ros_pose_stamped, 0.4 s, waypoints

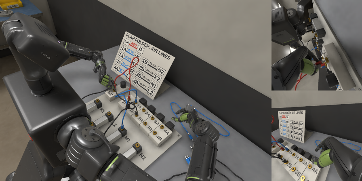R 478 -246 159, -16 66 -73, 97 24 0, 14, tips 15 27 124, 15 67 125, 6 44 74, -10 40 66, -22 39 60. L 402 167 87, 41 -82 -39, 89 45 -1, 0, tips 16 -36 124, 16 -58 125, 7 -45 63, -10 -43 56, -22 -42 51. Base. Camera -21 -477 826, 48 51 -71, 76 -64 6
right_pose: {position: {x: 0.4777, y: -0.2464, z: 0.1589}, orientation: {x: -0.574, y: -0.732, z: -0.226, w: 0.289}}
right_gripper: {position: 0.0136}
right_thumb: {thumb_x: 0.0151, thumb_y: 0.0267, thumb_z: 0.1243}
right_index: {index_x: 0.0153, index_y: 0.0670, index_z: 0.1253}
right_middle: {middle_x: 0.0064, middle_y: 0.0436, middle_z: 0.0742}
right_ring: {ring_x: -0.0100, ring_y: 0.0403, ring_z: 0.0662}
right_little: {little_x: -0.0216, little_y: 0.0392, little_z: 0.0597}
left_pose: {position: {x: 0.4021, y: 0.1672, z: 0.0872}, orientation: {x: 0.432, y: 0.712, z: -0.294, w: 0.469}}
left_gripper: {position: 0.0001}
left_thumb: {thumb_x: 0.0156, thumb_y: -0.0363, thumb_z: 0.1237}
left_index: {index_x: 0.0159, index_y: -0.0581, index_z: 0.1251}
left_middle: {middle_x: 0.0067, middle_y: -0.0448, middle_z: 0.0628}
left_ring: {ring_x: -0.0102, ring_y: -0.0430, ring_z: 0.0558}
left_little: {little_x: -0.0216, little_y: -0.0416, little_z: 0.0507}
base: {forward: 0.0000, left: 0.0000, turn_left: 0.000}

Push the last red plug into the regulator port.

right_pose: {position: {x: 0.4778, y: -0.2462, z: 0.1588}, orientation: {x: -0.573, y: -0.732, z: -0.227, w: 0.289}}
right_gripper: {position: 0.0138}
right_thumb: {thumb_x: 0.0153, thumb_y: 0.0264, thumb_z: 0.1243}
right_index: {index_x: 0.0155, index_y: 0.0663, index_z: 0.1250}
right_middle: {middle_x: 0.0064, middle_y: 0.0436, middle_z: 0.0743}
right_ring: {ring_x: -0.0100, ring_y: 0.0404, ring_z: 0.0663}
right_little: {little_x: -0.0215, little_y: 0.0392, little_z: 0.0597}
left_pose: {position: {x: 0.4009, y: 0.1681, z: 0.0863}, orientation: {x: 0.432, y: 0.712, z: -0.294, w: 0.468}}
left_gripper: {position: 0.0000}
left_thumb: {thumb_x: 0.0194, thumb_y: -0.0660, thumb_z: 0.1091}
left_index: {index_x: 0.0218, index_y: -0.0282, index_z: 0.1100}
left_middle: {middle_x: 0.0066, middle_y: -0.0449, middle_z: 0.0635}
left_ring: {ring_x: -0.0103, ring_y: -0.0432, ring_z: 0.0556}
left_little: {little_x: -0.0212, little_y: -0.0416, little_z: 0.0506}
base: {forward: -0.0001, left: 0.0000, turn_left: 0.000}
